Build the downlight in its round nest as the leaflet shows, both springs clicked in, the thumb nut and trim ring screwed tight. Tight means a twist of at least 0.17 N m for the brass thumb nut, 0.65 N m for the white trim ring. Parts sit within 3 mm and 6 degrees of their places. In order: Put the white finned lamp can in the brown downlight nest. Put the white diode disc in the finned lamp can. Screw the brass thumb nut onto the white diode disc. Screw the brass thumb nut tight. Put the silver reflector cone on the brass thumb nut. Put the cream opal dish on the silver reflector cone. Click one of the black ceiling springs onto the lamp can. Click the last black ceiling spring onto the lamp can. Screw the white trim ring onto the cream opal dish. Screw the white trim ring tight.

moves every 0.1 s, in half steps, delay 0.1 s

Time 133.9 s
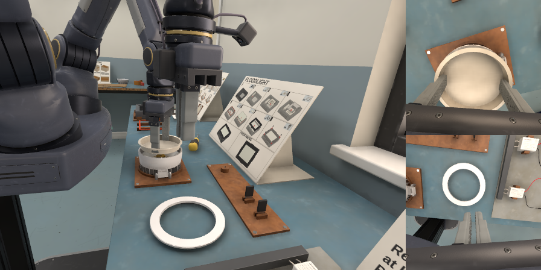C517 R495528332500600501546501411007e435423312 L473556396500600500491500400088e442433427

L499518502
L499518502
L499516502
L497512501
hold
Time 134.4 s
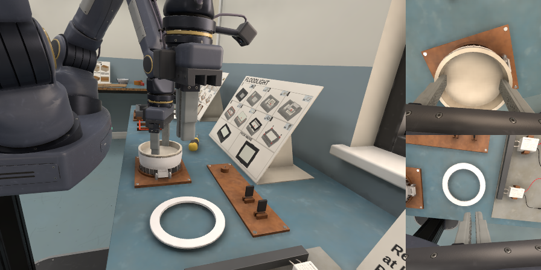C517 R495528332500600501546501411007e435423312 L473561396500600500491500400088e445435425

hold
hold
L499500502500500500490
L499500502500500500490
L499498502500500500490
L497498501
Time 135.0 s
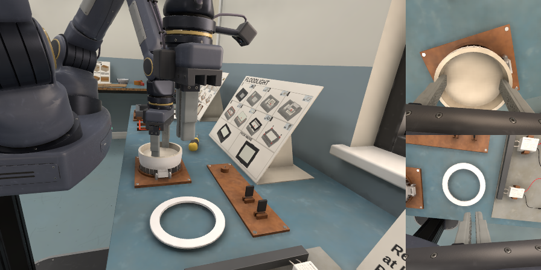C517 R495528332500600501546501411007e435423312 L473562396500600500491500400081e445436424

L497498501501500498496
hold
hold
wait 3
L498500503
hold
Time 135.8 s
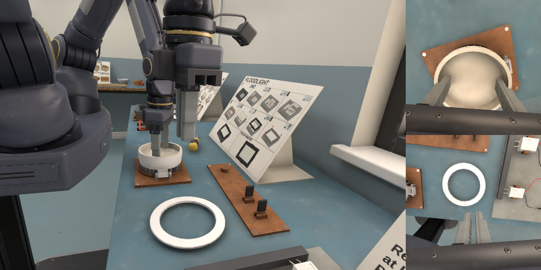C517 R495528332500600501546501411007e435423312 L473562396500600501491501400074e445436424

hold
hold
R508506510498516499500 L497480501
R522516521498534499506 L497458505e482478531
R539526532500556500500 L492440523e469466551
R551534543500574500511 L485434548e454460563
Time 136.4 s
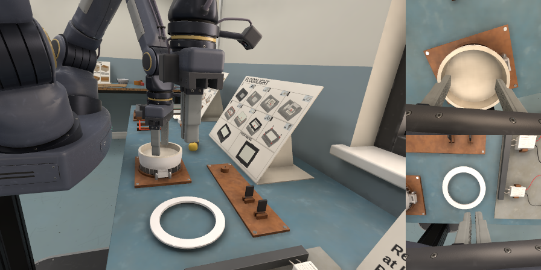C517 R497529334500600500535500406007e439425309 L473558396501600500491500400074e443433427

R556540549500584500500 L475442575e448460571
R560544554500592500516 L468454596e444464578
R562544555500594500500 L468462603
R564544556498594499505 L468462608
R562542555498592499500e578542537 L468462608
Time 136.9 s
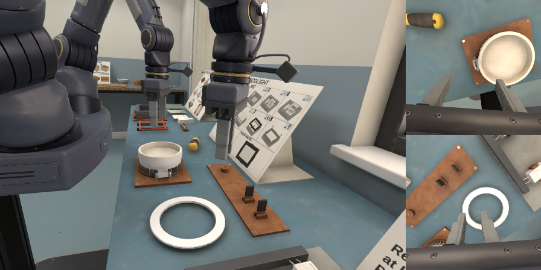C517 R514541347499600500458500409024e464438306 L467543417501600500491500400074e428423447

R563544553499594497503e574544541 L466462610
R554546545501582498500 L469462606
R542546537501566498500 L470462605
R526544522501540498500 L469464599
R507536507501514498500 L472468587
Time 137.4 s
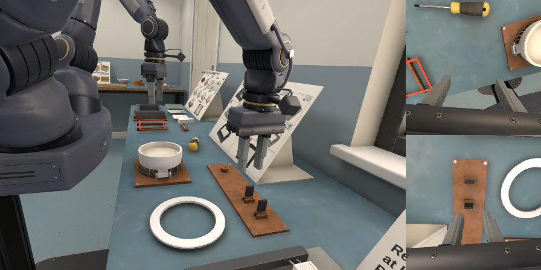C517 R529554360499600500407499465032e483449318 L459533446501600500491500400074e405420465

R498522499 L480476563
R497514498 L487484542
L494492520
hold
hold
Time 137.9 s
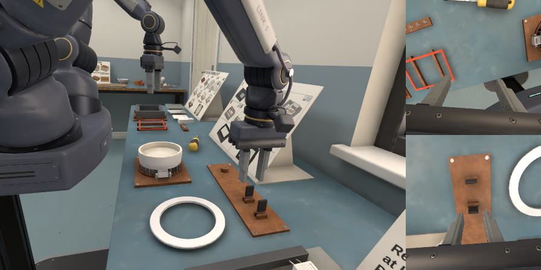C517 R530560361499600500404499470032e486452319 L454528461501600500491500400074e393420468

hold
hold
hold
L499500497
hold
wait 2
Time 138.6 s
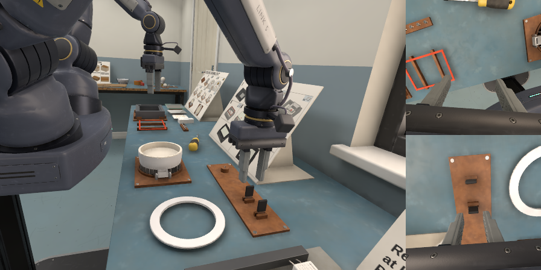C517 R530560361499600500405499470032e486452319 L454528461500600500491501400074e393420468

R498510503498502499500
R497520505
R497520505
R497516501
R498514499
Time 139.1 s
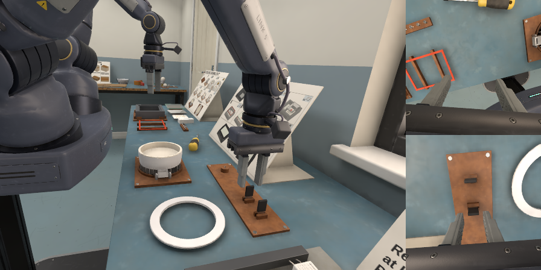C517 R530564362500600499404499471032e488453321 L454528461500600500491500400074e393420468

R498514499
R497514501
R497514501e508514496
Re506510494
hold
